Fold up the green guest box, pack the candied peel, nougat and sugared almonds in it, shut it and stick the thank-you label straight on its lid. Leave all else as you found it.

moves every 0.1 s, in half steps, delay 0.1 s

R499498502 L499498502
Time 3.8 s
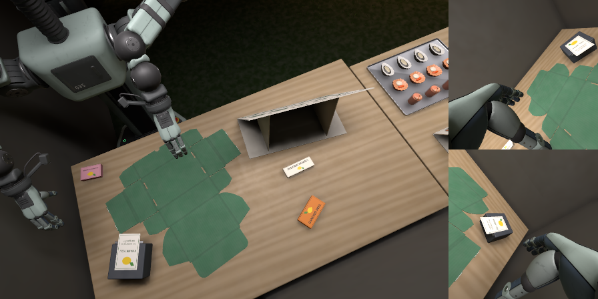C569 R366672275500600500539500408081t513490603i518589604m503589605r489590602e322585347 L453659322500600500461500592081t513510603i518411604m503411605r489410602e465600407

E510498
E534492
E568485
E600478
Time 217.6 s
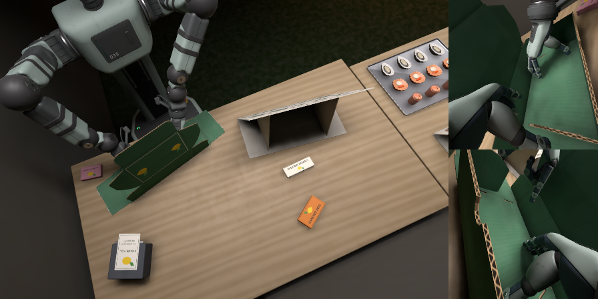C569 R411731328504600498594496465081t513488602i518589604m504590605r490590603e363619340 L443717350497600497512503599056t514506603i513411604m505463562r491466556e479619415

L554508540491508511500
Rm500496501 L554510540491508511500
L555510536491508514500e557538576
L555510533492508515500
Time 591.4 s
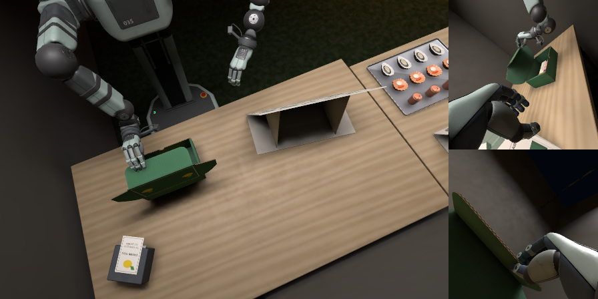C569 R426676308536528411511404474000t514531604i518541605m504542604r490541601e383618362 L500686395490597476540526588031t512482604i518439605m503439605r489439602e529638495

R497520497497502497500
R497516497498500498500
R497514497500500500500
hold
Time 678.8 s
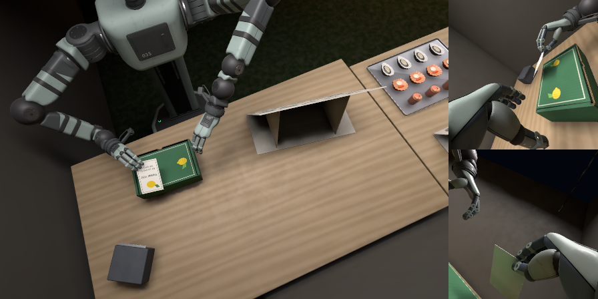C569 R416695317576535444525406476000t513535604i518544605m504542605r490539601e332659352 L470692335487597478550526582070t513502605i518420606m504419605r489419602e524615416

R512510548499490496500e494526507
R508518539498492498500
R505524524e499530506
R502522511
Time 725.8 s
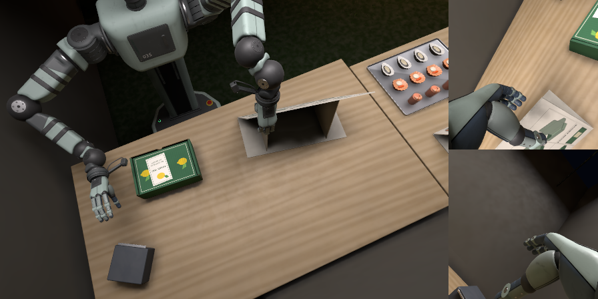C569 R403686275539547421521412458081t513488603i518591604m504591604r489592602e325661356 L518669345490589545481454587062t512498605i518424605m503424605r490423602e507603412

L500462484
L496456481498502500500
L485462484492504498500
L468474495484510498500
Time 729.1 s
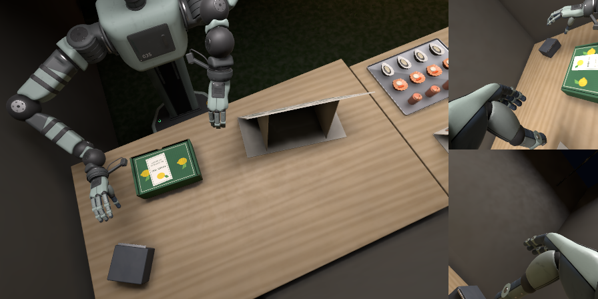C569 R403686275539547421521412458081t513488603i518591604m504591604r489592602e325661356 L486654341500600501510499600062t512498605i518424605m503424605r490423602e513597430

done
